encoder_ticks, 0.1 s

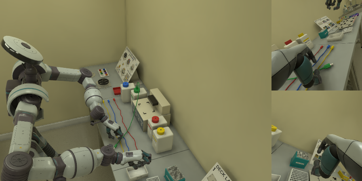R joints 78 99 -89 115 -3 -30 99, 599 -635 238, 52 -13 -84, 81 -22 54, 16, tips 24 32 133, 26 84 135, 9 54 93. L joints 74 25 -98 113 11 -52 75, 540 -191 43, 14 -25 -96, -76 59 -27, 15, tips 24 -33 133, 26 -83 135, 8 -55 93. Torso joints 549. Base. Camera 250 -1488 1394, 27 78 -56, 95 -33 0
2934,3177,1034,3360,2013,1708,3172,16,24,32,133,26,84,135,9,54,93,2888,2337,932,3332,2175,1459,2902,15,24,-33,133,26,-83,135,8,-55,93,549,0,0,2048

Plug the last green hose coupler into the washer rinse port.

2934,3177,1034,3360,2013,1708,3173,16,24,32,134,26,84,135,9,54,93,2929,2287,911,3294,2317,1430,2857,15,24,-33,133,26,-83,135,9,-54,93,549,0,0,2048
